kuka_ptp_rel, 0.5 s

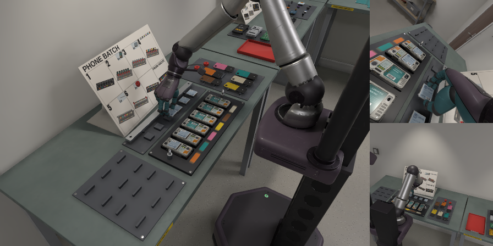R joints 11 39 16 100 38 47 -118, 504 120 38, 3 0 -100, -1 100 0, 32, tips 15 22 124, 24 69 125, 6 69 125, -10 42 56, -22 42 51. Torso joints 680. Camera 5 819 737, 39 -64 -67, -85 -52 0

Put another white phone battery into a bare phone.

PTP_REL {A1 8.08, A2 -9.46, A3 7.79, A4 19.61, A5 13.65, A6 -12.07, A7 -19.18}
GRIP(17.8)
SET_ring({ring_x 0.4, ring_y 1.7, ring_z -0.6})
